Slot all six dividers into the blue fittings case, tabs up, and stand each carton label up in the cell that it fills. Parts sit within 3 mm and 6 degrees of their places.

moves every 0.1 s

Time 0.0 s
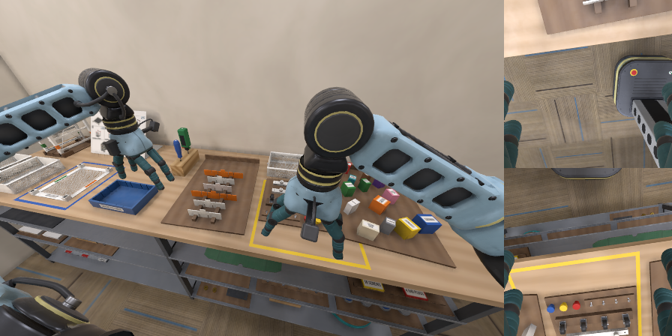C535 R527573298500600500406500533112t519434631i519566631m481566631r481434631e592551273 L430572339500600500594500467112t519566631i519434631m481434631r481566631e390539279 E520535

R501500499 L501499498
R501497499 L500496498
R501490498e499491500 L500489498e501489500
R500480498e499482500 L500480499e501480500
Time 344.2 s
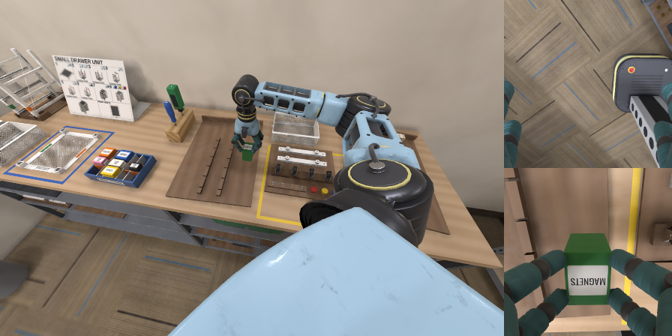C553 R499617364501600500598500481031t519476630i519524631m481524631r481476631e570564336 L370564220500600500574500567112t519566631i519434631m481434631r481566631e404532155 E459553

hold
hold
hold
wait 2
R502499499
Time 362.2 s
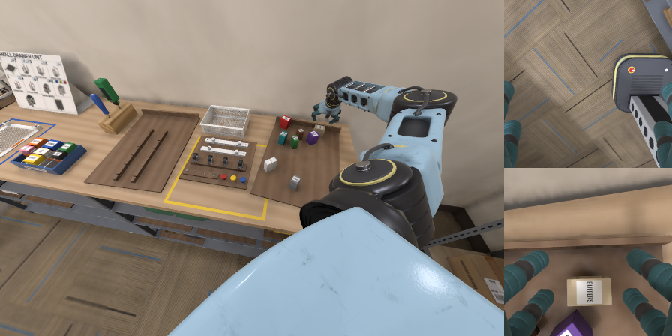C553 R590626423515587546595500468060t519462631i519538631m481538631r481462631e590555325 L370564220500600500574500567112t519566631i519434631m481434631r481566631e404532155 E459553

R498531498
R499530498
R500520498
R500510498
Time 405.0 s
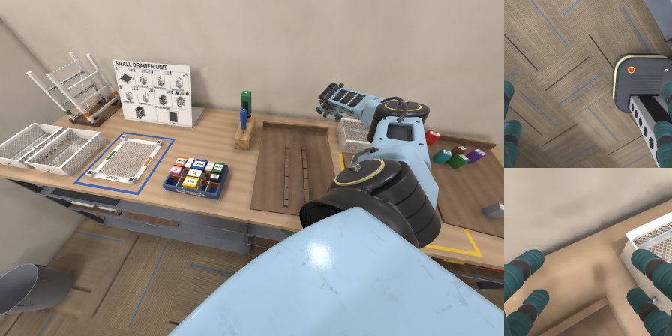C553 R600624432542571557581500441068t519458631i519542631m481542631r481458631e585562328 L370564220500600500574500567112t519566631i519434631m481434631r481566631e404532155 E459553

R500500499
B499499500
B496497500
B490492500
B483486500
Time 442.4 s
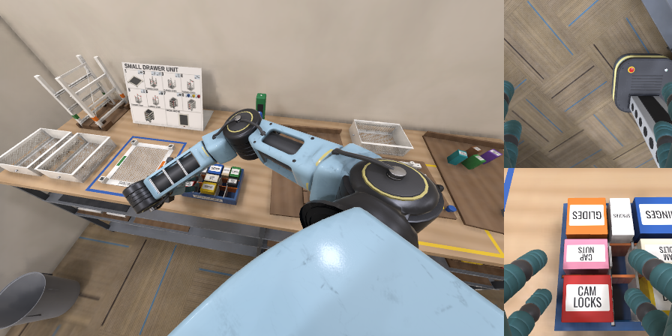C553 R441635338512570570599500483063t519460631i519539631m481539631r481460631e502567325 L371565220500600500574500567112t519566631i519434631m481434631r481566631e405532155 E459553

R546470511499509501500
R566478517498512501500e545477533
R577487519497514500500e554479532
R582494520496515500500e558484527
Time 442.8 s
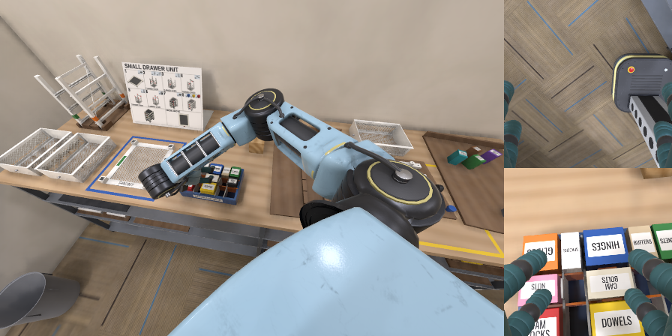C553 R460625343518572567596501473063t519460631i519539631m481540631r481460631e515560335 L371565220500600500574499567112t519566631i519434631m481434631r481566631e405532155 E459553

R584498520496516500500
R584499520496516500500
R585500520497516500500
R585500520497516500500
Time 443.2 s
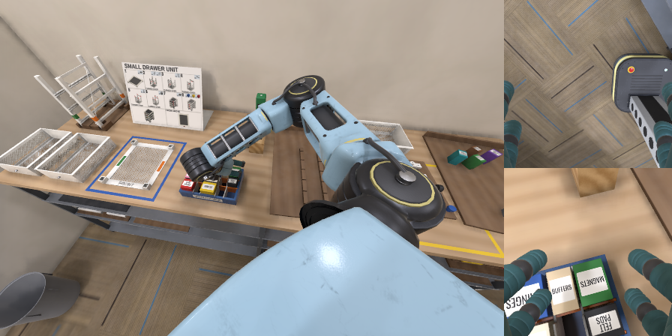C553 R487625349528575560590501456063t519460631i519539631m481540631r481460631e539556342 L370565220501600500574499567112t519566631i519434631m481434631r481566631e404532155 E459553

R584500520497515501500
R584500520497515501500
R584500520497515501500
R584500520497516501500
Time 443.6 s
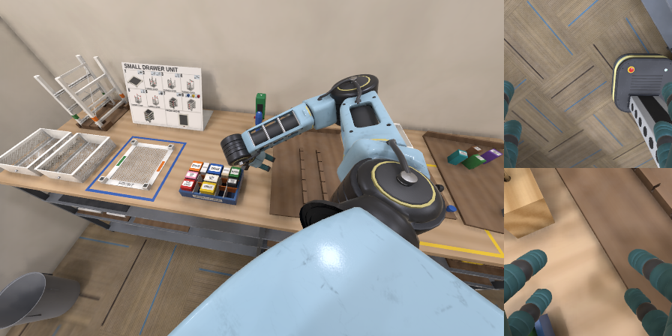C553 R515625356536578552581501442063t519460631i519539631m481540631r481460631e566555339 L370565220500600500574499567112t519566631i519434631m481434631r481566631e404532155 E459553

R584500519497516501500
R584500519498515502500
R584499519498515502500
R584499520498515502500
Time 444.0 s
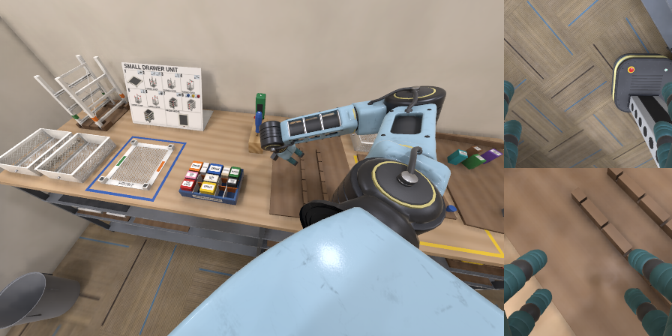C553 R543625363542580542570501428063t519460631i519539631m481540631r481460631e590554325 L370564220500600500574500567112t519566631i519434631m481434631r481566631e404532155 E459553

R584499520498515501500
R584499520499515502500e534501454
R584499519499514502500
R584500519499514502500
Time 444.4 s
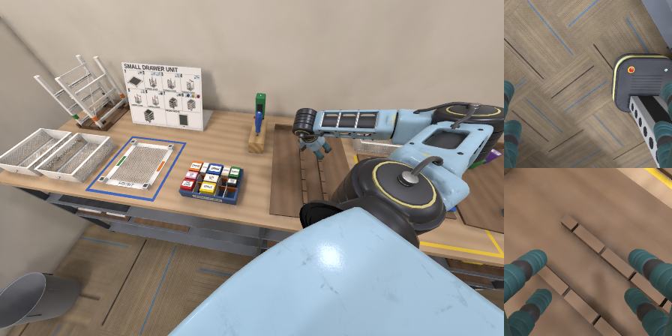C553 R568625370546582533558500418063t519460631i519539631m481540631r481460631e603554309 L370564220500600500574500567112t519566631i519434631m481434631r481566631e404532155 E459553

R584500519499514502500
R584499520499515502500e510500479
R584499520499515502500e506504486
R584499520499515503500
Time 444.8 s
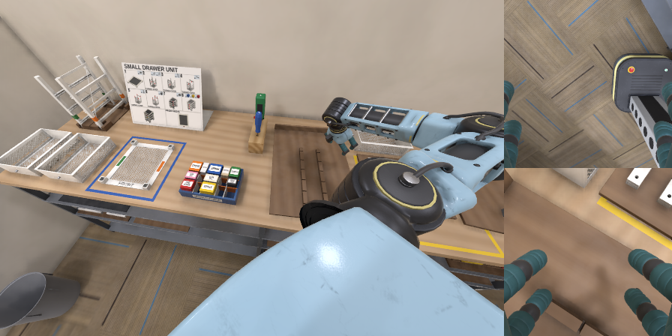C553 R599625377549585522541500409063t519460631i519539631m481540631r481460631e607554302 L370565220500600500574500567112t519566631i519434631m481434631r481566631e404532155 E459553

R583499519500514503500
R581499519500514503500
R578498518500513502500e491503518
R565498516501511501500
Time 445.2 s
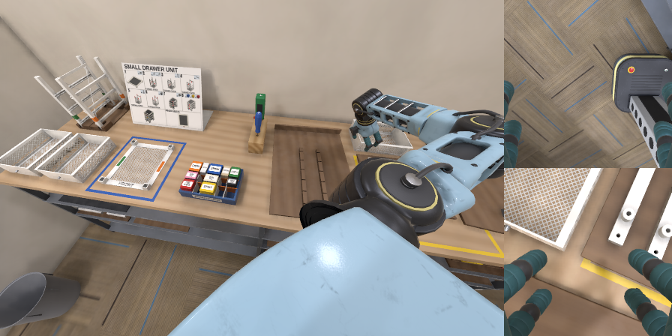C553 R627626384548587512525499403063t519460631i519539631m481540631r481460631e606555305 L370565220500600500574500567112t519566631i519434631m481434631r481566631e404532155 E459553

R548499512501508501500
R528499507
R513498504501502499500
hold
